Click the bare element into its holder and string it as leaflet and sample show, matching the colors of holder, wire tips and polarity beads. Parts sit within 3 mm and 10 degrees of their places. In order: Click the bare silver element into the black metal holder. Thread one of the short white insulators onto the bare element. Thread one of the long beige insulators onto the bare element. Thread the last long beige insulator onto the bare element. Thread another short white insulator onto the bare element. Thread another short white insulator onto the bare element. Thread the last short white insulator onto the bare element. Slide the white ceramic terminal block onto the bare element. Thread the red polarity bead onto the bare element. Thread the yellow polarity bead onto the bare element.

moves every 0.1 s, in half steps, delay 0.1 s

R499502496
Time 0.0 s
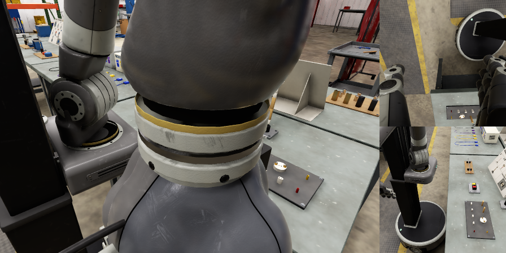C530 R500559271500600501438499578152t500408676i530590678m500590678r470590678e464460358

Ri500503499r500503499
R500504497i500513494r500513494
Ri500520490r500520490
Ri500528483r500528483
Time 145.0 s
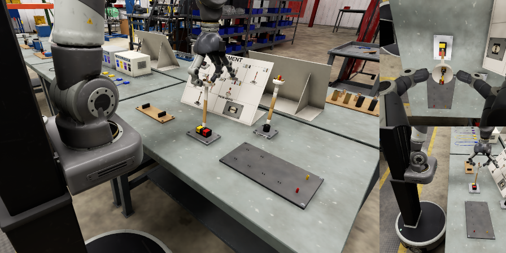C530 R515565450502600500572498570052t500462662i530624657m500537665r470624657e447457384

R499494498t500499500
R497486497t500499501
R500476494
R505476490
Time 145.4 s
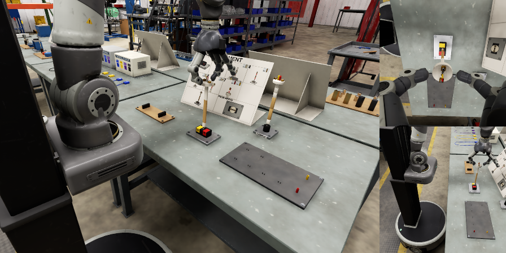C530 R515562450502600501572498570053t500461662i530625657m500537665r470624657e446457383

R510480484
R514486480
R518490479
R521494479
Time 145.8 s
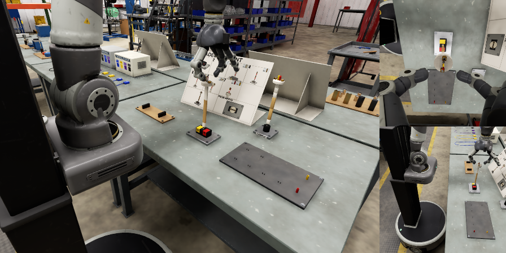C530 R517559446502600501572498570053t500461662i530625657m500537665r470624657e446456382

R520498480
R514500482
R507500486
R502500490
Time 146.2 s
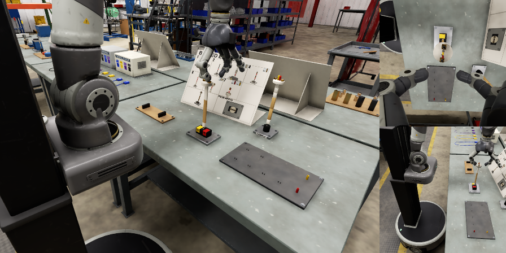C530 R521558443502600501572498570053t500461662i530625657m500537665r470624657e446457382

hold
hold
R499500498
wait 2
R500502494t500501498m500498496
R504502489t500511495m500490495
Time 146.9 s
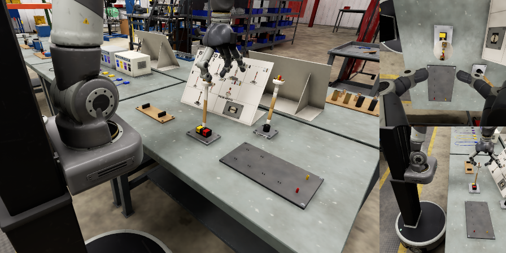C530 R522558443502600500572498570053t500461662i530625657m500537665r470624657e446457382

R511502482t500512496m500489496
R517502474m500490498
R525504465
R531506457m500495500
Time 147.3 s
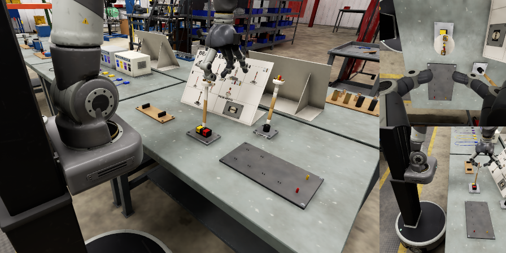C530 R524558439502600500572498570033t500471658i530625657m500527660r470624657e447457381

R537508449t500506500m500495500
R544510440t500504500
R545512439t500504500
R547516438t500499500
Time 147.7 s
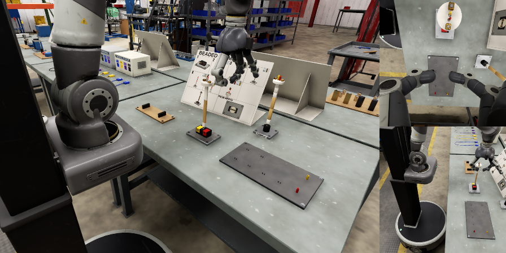C530 R533560429502600501572498570022t500475658i530625657m500521660r470624657e449457381

R545522439t500500499i500497503m500496499r500498503
R544524440t500502499i500500501m500499500r500501500
R545524442t500502499i500499501m500498499r500499501
R543526443t500502500i500501499m500501500r500501499
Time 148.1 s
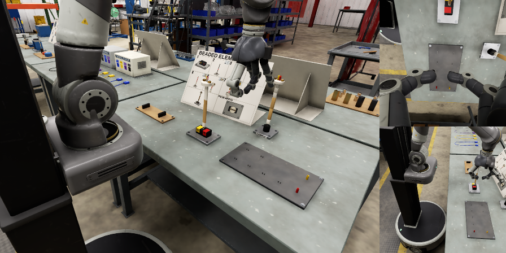C530 R543564416501600501572499570019t500476658i530624658m500518659r470624657e455458383

R542530445m500501501
R542534447e563524535
R540538446
R540540446
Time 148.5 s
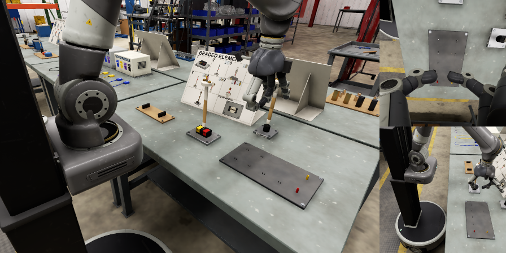C530 R553571404501600501572499570018t500478658i530623659m500519660r470625657e463460385

R541540443
R540540446
R537542451
R537546454
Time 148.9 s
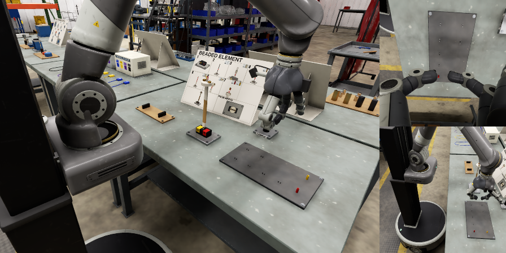C530 R563580391501600501572499570018t500478658i530623659m500519660r470625657e476466387

R536548453
R533548453
R533550453
R533552455
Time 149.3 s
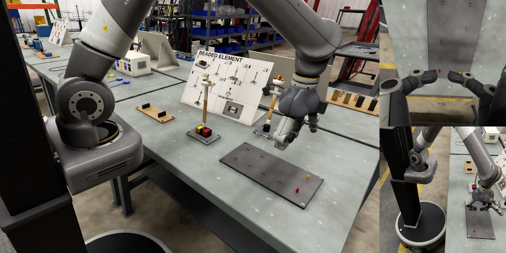C530 R571590383501600500572499570018t500478658i530623659m500519660r470625657e485470387

R531558457
R527562461
R518564466
R512566474
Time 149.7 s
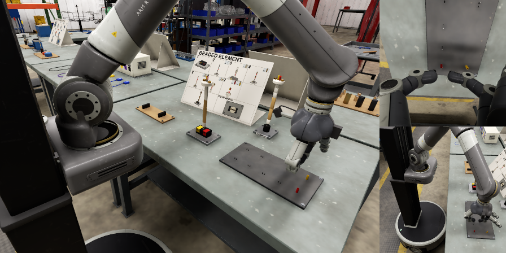C530 R578602373501600500572499570018t500478658i530623659m500519660r470625657e496478385

R507562483
R503554492
R500544497
R497536500e528534520
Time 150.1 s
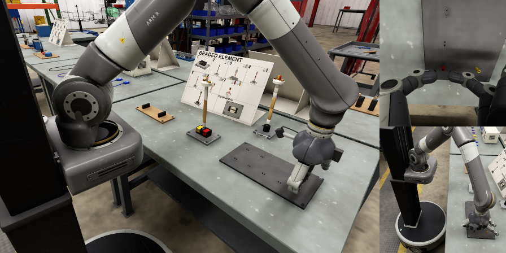C530 R580615370501600501572499570018t500478658i530623659m500519660r470625657e504485383

R497526500
R499514498
R497506497
hold
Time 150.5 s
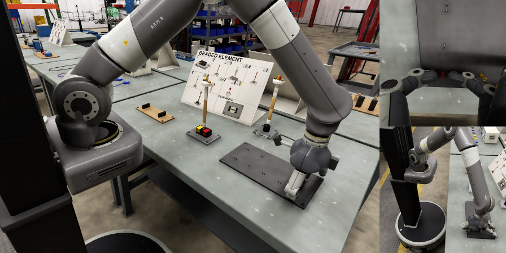C530 R580621370502600500572499570018t500478658i530623659m500519660r470625657e506487384

R499502498
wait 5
R499502498
R499504498
hold
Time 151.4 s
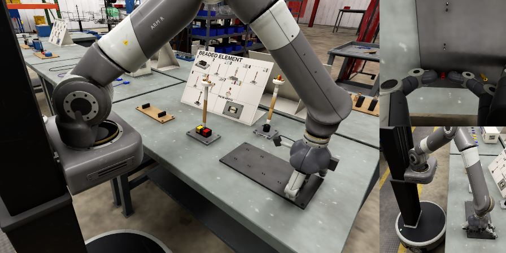C530 R580621370502600500572498570018t500478658i530623659m500519660r470625657e506487384

R500502497
R500502497
hold
hold
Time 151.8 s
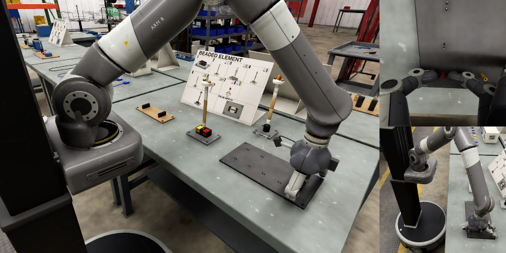C530 R580622370502600500572498570018t500478658i530623659m500519660r470625657e507488384

hold
Rm500501500
hold
R497502500
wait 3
Rt500505500m500495500
hold
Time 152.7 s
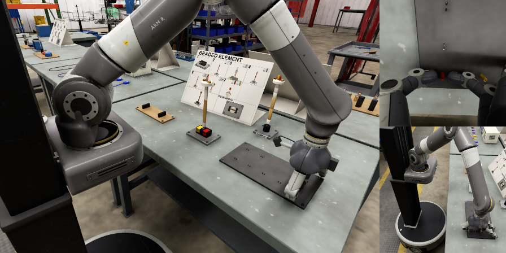C530 R580622370502600500572498570018t500478658i530623659m500520660r470625657e507488384

Rm500495500
Rt500504500m500495500
R497502497m500495500
Rt500503500m500495500
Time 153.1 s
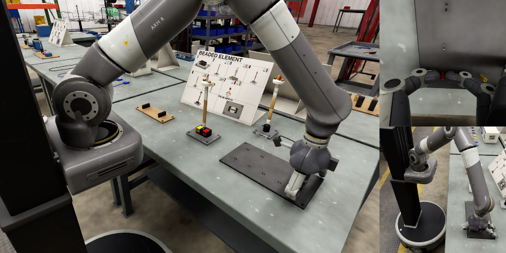C530 R580622370502600500572498570007t500483658i530623659m500513660r470625657e507488384

Rt500504500m500495500
R499500498t500499500m500499500
R499496498t500501499i500500499m500497498r500496503
R500490497t500501498i500496504m500496497r500493506
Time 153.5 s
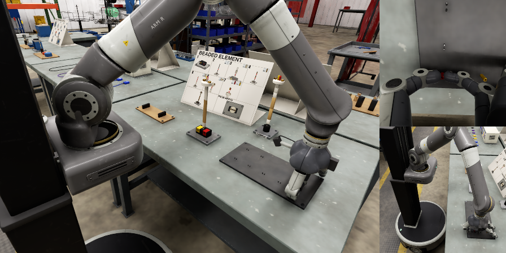C530 R580622370502600500572498570003t500484658i530623659m500511661r470625657e506488384

R497480497t500504498i500493506m500494497r500493506
R496472498i500494505m500495498r500492506
R497464500t500503499i500494504r500492506
R494456502i500496503r500492506
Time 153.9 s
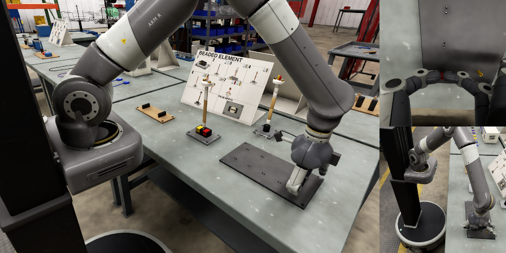C530 R580616370502600500572498570002t500485657i530615665m500510660r470616664e504485384

R488450511i500497502r500492505
R480446520i500495503r500492505
R474446528i500497502r500493504
R469450535i500496502r500493504
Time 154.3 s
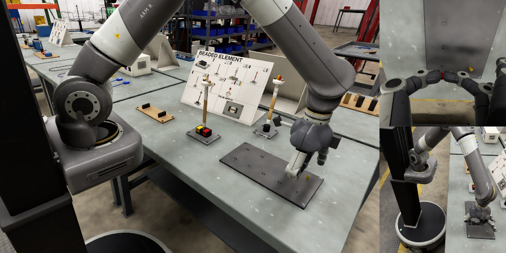C530 R577605374502600501572498570002t500485657i530609669m500510660r470606671e498479385

R465454539i500496502
R462456544
R460460546i500495502
R462462544
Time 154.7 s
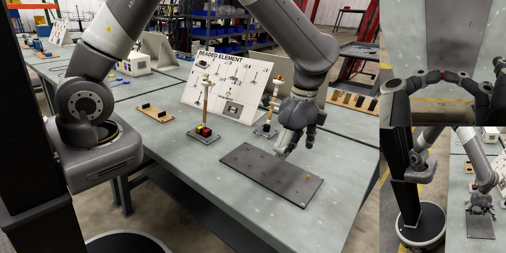C530 R568593385503600501572498570002t500485657i530604672m500510660r470600674e484470388

R462464544i500496502
R460464546
R457466545
R459464544
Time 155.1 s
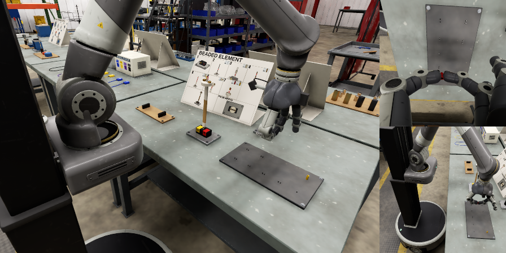C530 R561586394502600500572498570002t500485657i530600673m500510660r470600674e476466388

R460462546
R462460544
R463460543
R463460543
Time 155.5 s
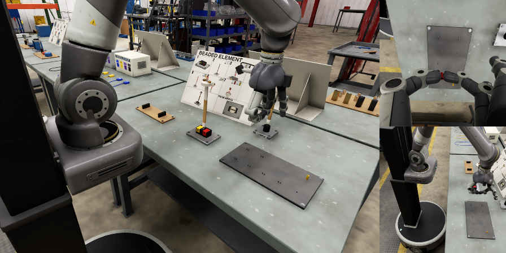C530 R552577404502600500572498570002t500485657i530600674m500510660r470600674e466462387

R463460543
R463460543
R462458544
R462460544
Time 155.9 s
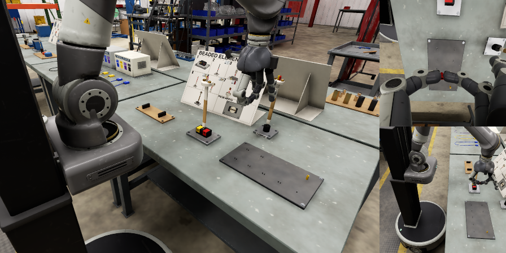C530 R545568414502600500572498570002t500485657i530600674m500510660r470600674e457459385

R462462544
R459466547
R457470548
R454478548
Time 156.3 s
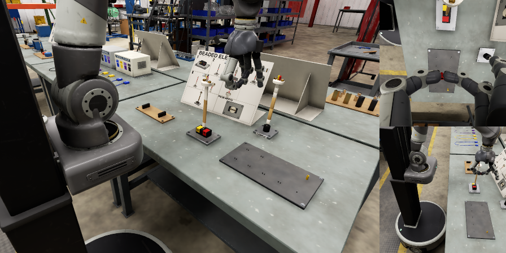C530 R536560425502600500572498570002t500485657i530600674m500510660r470600674e451457382

R456486550
R457492548
R459498547
R460500543
